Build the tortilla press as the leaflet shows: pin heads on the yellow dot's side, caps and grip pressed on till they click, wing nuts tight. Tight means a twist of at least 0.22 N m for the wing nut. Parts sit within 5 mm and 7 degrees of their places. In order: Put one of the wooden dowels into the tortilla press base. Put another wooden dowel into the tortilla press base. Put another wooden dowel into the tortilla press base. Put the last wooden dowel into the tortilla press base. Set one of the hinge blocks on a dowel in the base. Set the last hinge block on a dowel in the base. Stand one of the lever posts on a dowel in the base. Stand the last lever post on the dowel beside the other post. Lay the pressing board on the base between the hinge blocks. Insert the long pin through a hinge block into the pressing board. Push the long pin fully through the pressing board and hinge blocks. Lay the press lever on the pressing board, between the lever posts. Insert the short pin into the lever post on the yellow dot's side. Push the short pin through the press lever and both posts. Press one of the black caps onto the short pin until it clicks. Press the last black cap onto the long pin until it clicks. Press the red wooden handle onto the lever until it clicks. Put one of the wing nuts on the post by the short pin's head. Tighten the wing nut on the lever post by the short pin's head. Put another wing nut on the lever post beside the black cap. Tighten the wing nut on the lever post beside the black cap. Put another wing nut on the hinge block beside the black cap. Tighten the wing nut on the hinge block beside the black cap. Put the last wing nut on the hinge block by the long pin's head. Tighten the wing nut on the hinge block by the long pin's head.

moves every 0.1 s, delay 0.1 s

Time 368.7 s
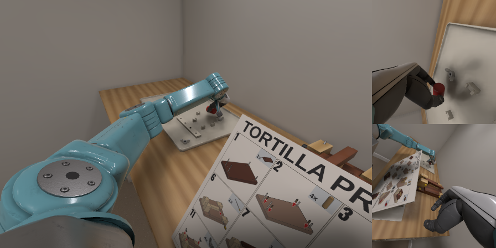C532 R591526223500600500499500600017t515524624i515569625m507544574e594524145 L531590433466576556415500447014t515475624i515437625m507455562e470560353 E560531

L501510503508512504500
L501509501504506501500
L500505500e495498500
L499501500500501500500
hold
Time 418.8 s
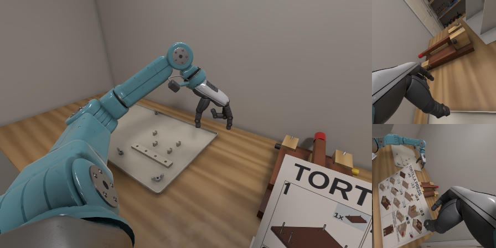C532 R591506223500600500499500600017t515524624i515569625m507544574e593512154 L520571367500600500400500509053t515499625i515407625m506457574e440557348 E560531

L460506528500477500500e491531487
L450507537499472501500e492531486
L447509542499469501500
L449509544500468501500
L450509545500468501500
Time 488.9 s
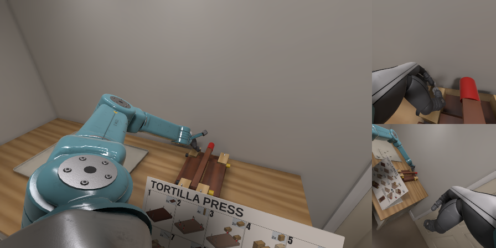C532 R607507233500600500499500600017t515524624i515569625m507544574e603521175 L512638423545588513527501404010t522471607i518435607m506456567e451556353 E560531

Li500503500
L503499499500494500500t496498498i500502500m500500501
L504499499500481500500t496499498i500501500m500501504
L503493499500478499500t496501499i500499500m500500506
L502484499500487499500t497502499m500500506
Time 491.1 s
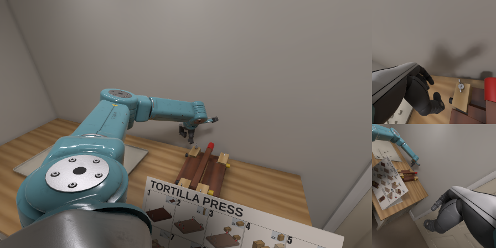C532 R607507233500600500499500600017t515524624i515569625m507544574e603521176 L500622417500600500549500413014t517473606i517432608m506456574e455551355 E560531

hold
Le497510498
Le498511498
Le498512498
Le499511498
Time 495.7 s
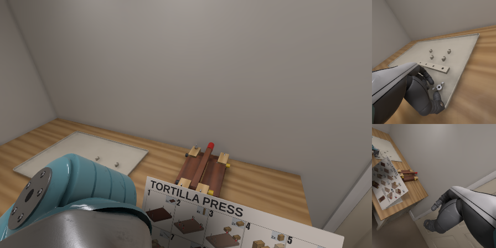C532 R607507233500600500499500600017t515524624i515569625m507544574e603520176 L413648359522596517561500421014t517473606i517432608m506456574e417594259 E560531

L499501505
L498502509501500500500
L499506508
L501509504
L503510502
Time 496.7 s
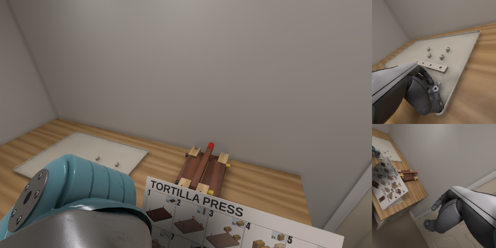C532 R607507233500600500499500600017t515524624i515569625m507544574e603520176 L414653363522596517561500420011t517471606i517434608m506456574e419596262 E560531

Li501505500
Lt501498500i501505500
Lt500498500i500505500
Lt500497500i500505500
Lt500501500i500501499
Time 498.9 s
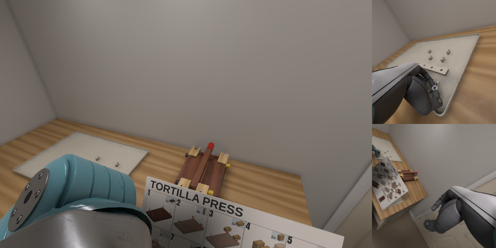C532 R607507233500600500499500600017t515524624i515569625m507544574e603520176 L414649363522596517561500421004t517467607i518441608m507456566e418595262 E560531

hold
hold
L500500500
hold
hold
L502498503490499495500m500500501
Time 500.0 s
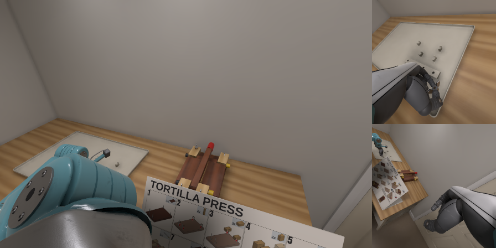C532 R607507233500600500499500600017t515524624i515569625m507544574e603520176 L422642367543588478556455430003t518467606i518441608m507456567e408588283 E560531

L555471523469507482500m500499498
L559471521472508482500t500497498i501505497m500500497
L560473518476506483500m500500497e527480562
L562476514479502483500e526480550
L563481510482498485500e525483539
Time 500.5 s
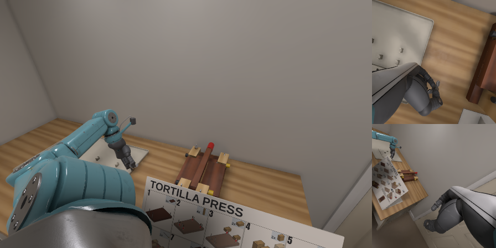C532 R607507233500600500499500600017t515524624i515569625m507544574e603520175 L452626376560548436527413460003t518467606i518441608m507456564e417578322 E560531

L564486510485496486500e528492531
L565493512489496489500
L563500515493497493500
L551505521501499500500
L537508528509501507500
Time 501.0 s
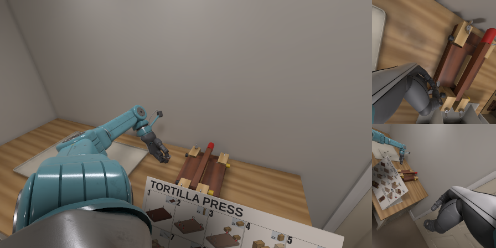C532 R607507233500600500499500600017t515524624i515569625m507544574e603521175 L485620382570521432511403481003t518467606i518441608m507456564e433574340 E560531

L528509532513503511500
L524504538519505517500
L521498546526506524500
L519491546531507528500
L518486539533508529500
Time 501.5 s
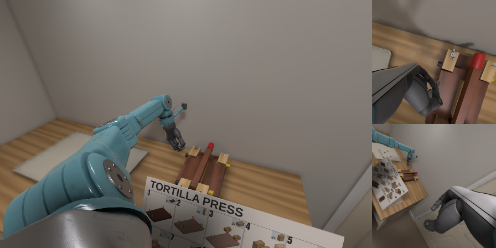C532 R607507233500600500499500600017t515524624i515569625m507544574e603520175 L497623402552561440535421450003t518467606i518441608m507456564e452570350 E560531

L517484529533509529500
L516486521531509528500
L514490512528508524500
L510494505523506520500
L505497501515504513500t500498499i501504498m500499499
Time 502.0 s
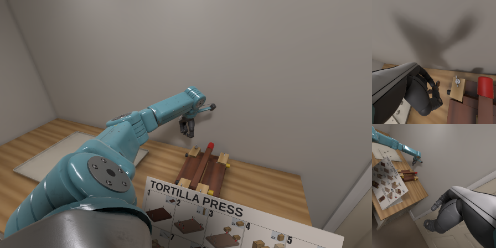C532 R607507233500600500499500600017t515524624i515569625m507544574e603521176 L502617416505598480550480416003t518467606i518441608m507456564e460567353 E560531

Lt500500499i500503499m500499500
Lm500500502
Lm500501503
L501501500500500500500t500499500m500501503
Lm500501503
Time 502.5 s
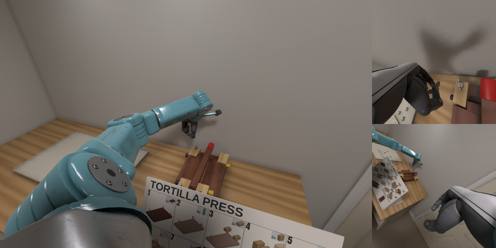C532 R607507233500600500499500600017t515524624i515569625m507544574e603521176 L502617416497599488549491414004t518467606i518441608m507456565e460568352 E560531

L500500500
Le498495501
Le497489503
Le497486504
Le498485504
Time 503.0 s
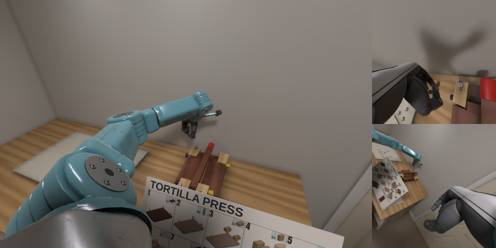C532 R607507233500600500499500600017t515524624i515569625m507544574e603521176 L502617416497599489549492413003t518467607i518441608m507457568e460566353 E560531

Le498485503
Le499486503
Le500488503
Le499487502
Le500487502
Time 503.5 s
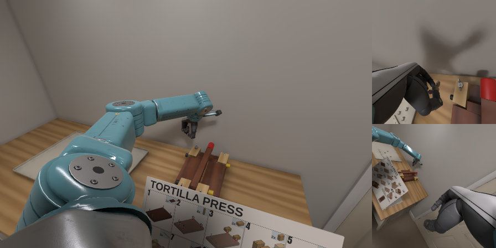C532 R607507233500600500499500600017t515524624i515569625m507544574e603520176 L502617416497599489549492413003t518467607i518441608m507457568e459559355 E560531

Le501488502
Le500489501
Le502489502
Le501489501
Le502488501
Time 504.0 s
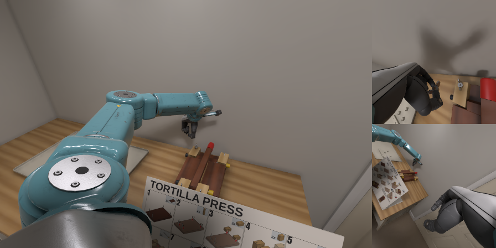C532 R607507233500600500499500600017t515524624i515569625m507544574e603521176 L502617416497599489549492413003t518467607i518441608m507457568e459552356 E560531

hold
Le501491500
hold
hold
hold
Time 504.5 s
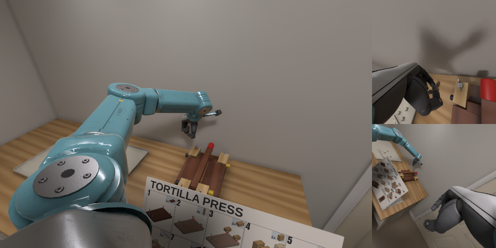C532 R607507233500600500499500600017t515524624i515569625m507544574e603521176 L502617416497599489549492413003t518467607i518441608m507457568e460548356 E560531

hold
L509503498503499498500
L520505496506499495500
L531507494510498492500
L538508492512498491500
L545510491514498489500
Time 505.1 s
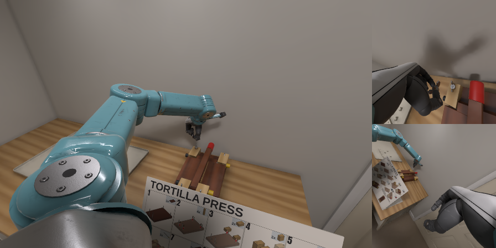C532 R607507233500600500499500600017t515524624i515569625m507544574e603521176 L510619415503600497551495414003t518467607i518441608m507457568e462549356 E560531

L550511491515497489500e527507501
L551513491511498491500e536507500
L548514493506499495500
L540519494
L532523495
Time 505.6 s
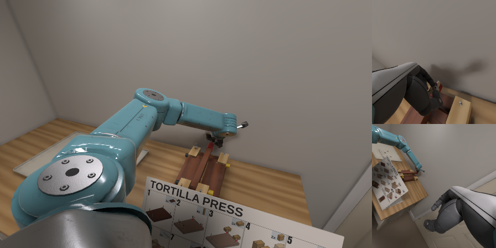C532 R607507233500600500499500600017t515524624i515569625m507544574e603520176 L535625412518597517554505416003t518467607i518441608m507457568e477553356 E560531

L519524497501500500500
L508521499t500498499i501504498m500499499
L501512500
L500504500t500499499i501503498
hold
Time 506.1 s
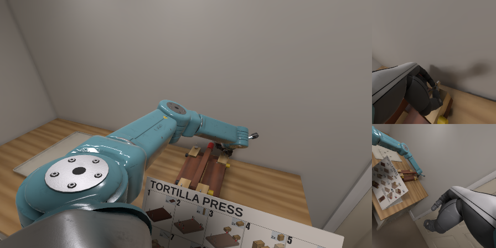C532 R607507233500600500499500600017t515524624i515569625m507544574e603521176 L544635411518597518554506416004t518467607i518441608m507456567e489560353 E560531

Lm500500501
hold
L499500500499500501500
L499500498498500502500
L500501497498500503500
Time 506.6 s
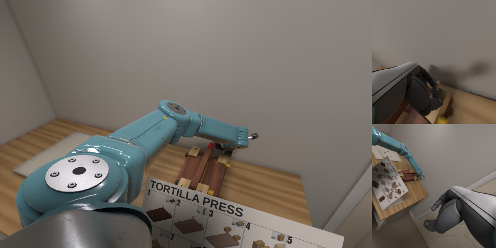C532 R607507233500600500499500600017t515524624i515569625m507544574e603521176 L544636411518597517554505416004t518467606i519441608m507456568e489560353 E560531

L500502498
L500504500
L500504500
L500504500
L500504500
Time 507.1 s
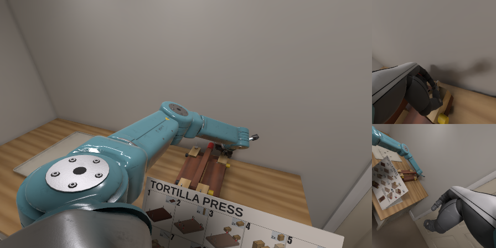C532 R607507233500600500499500600017t515524624i515569625m507544574e603521176 L544637410515597516554505416004t518467606i519441608m507456568e490560353 E560531

L500503500
L500501500
hold
hold
L500501500
Li500502499
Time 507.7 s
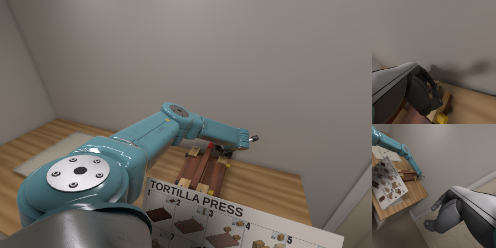C532 R607507233500600500499500600017t515524624i515569625m507544574e603521176 L544638410515597516554505416004t518467606i519441608m507456568e490561352 E560531

L500501500i500501500
Lt500501500i500499500
Lt500502500i500499500
Lt500503500i500498499
Lt500503500i500498500
Lt499505501i499494500m500500501
Lt499503500m500501504
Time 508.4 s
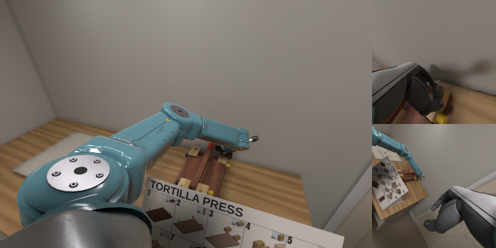C532 R607507233500600500499500600017t515524624i515569625m507544574e603521176 L544638410515597516554505416009t518471606i518438608m507456568e491561352 E560531

Lt500501500m500501505
hold
L500498500m500500502
L500489500m500500502
L500478500t500502500i500497500
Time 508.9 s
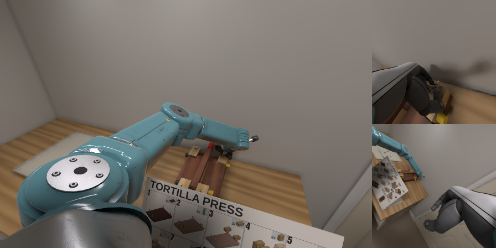C532 R607507233500600500499500600017t515524624i515569625m507544574e603521176 L544638410515598516554505416013t517473607i518434608m507457573e491561352 E560531

L501470496499501500500t499508500i499492500
L500469491499503501500t498511502i498487502e487480506
L501479488497510504500t497515510i498484510
L502492487495517506500t499515515i499486516
L502502486494523508500t502515514i500488513
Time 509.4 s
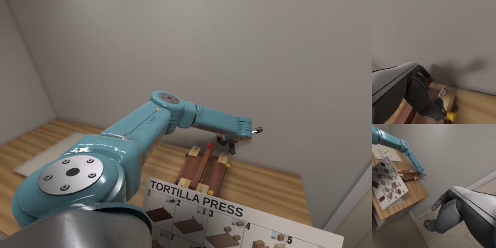C532 R607507233500600500499500600017t515524624i515569625m507544574e603521176 L544625406513598512545505411035t515487614i515417616m507457574e485554355 E560531

L503505484494526510500t503509507i500494506
L502505486495525510500t501504503i500497502
L502503489496520508500t498501501i500499500
L501502494498511504500
hold
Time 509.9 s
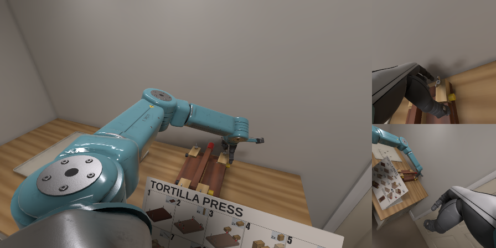C532 R607507233500600500499500600017t515524624i515569625m507544574e603521176 L545627399500600500506500400052t516499625i515407625m507457574e480552356 E560531

hold
hold
L498506507500500500500
L496512513
L496515510
L500513504
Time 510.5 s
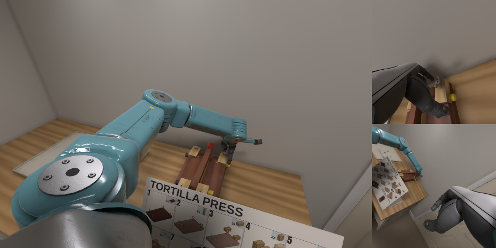C532 R607507233500600500499500600017t515524624i515569625m507544574e603521176 L544630401500600500505500400052t515499625i515407625m507457574e480553356 E560531

L509509500
L518505497e518501496
L517502489
L512500481
L500499478
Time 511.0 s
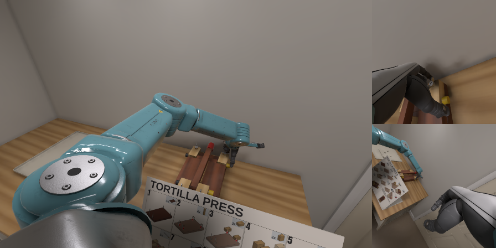C532 R607507233500600500499500600017t515524624i515569625m507544574e603521175 L549634401500600500505500400054t515499625i514405625m507457574e486555354 E560531

L489499480i501505502
L480500490i500506502
L476501501i499507501
L480501514i499505500
L488500522
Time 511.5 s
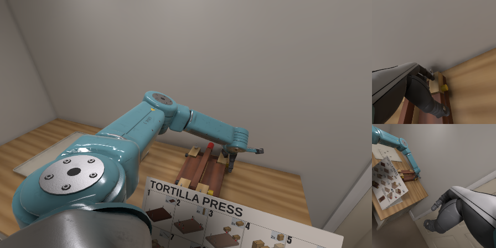C532 R607507233500600500499500600017t515524624i515569625m507544574e603521176 L543634394501600501504500400052t515499625i517409626m507457574e479554356 E560531

L502500523i498498500
L514500519i498496499
L522500509i499494499e525501496
L524500497i500494499
L519499485i501495500
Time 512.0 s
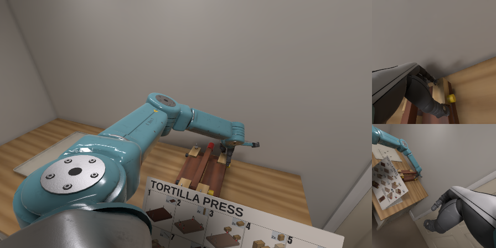C532 R607507233500600500499500600017t515524624i515569625m507544574e603521176 L545634403500600500505500400051t515499625i513410626m507457574e484555355 E560531

L510499477i502498500
L497499477
L486500481i502505501
L478500492i501507501
L475500504i499508501
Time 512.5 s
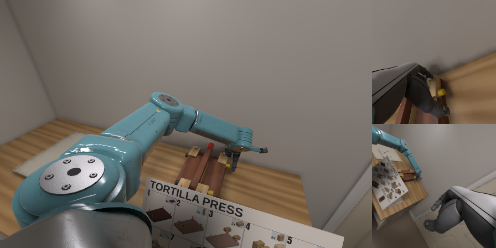C532 R607507233500600500499500600017t515524624i515569625m507544574e603521175 L548634394501600501505501400056t515499625i517401625m507457574e483555355 E560531

L481501516i498506500
L491501523
L505501523i498498500
L516500517i498495500e521500497
L523500505i499494500
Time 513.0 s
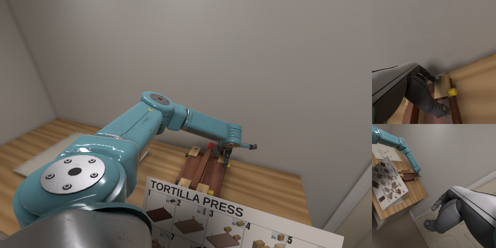C532 R607507233500600500499500600017t515524624i515569625m507544574e603521176 L542634401500600500505500400050t515499625i515413626m507457574e479555356 E560531

L524499493i500495500
L516499482i501496500
L506500476i502499500
L493500478i502502500
L483500483i502506501
